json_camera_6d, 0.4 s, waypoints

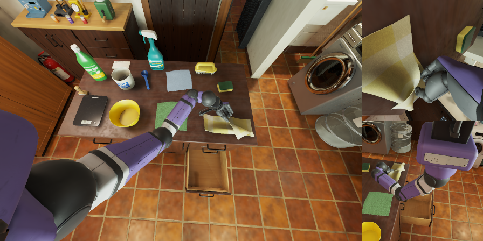R 281 -13 741, 64 72 26, 26 -53 81, 24, tips 15 28 122, 21 67 123, 4 67 123, -13 67 119, -27 70 108. Base. Camera 1308, 0 -36 -93
{"arm": {"position": [0.281, -0.013, 0.741], "rotation": [-0.720, 0.451, 0.527, 0.262, -0.527, 0.808], "gripper": 0.024, "thumb": [0.015, 0.028, 0.122], "index": [0.021, 0.067, 0.123], "middle": [0.004, 0.067, 0.123], "ring": [-0.013, 0.067, 0.119], "little": [-0.027, 0.070, 0.108]}, "base": [0.000, 0.000, 0.000]}

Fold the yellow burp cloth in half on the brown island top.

{"arm": {"position": [0.286, -0.045, 0.702], "rotation": [-0.707, 0.423, 0.567, 0.292, -0.556, 0.778], "gripper": 0.024, "thumb": [0.015, 0.028, 0.122], "index": [0.021, 0.067, 0.123], "middle": [0.004, 0.068, 0.123], "ring": [-0.013, 0.067, 0.119], "little": [-0.027, 0.070, 0.108]}, "base": [0.000, 0.000, 0.000]}
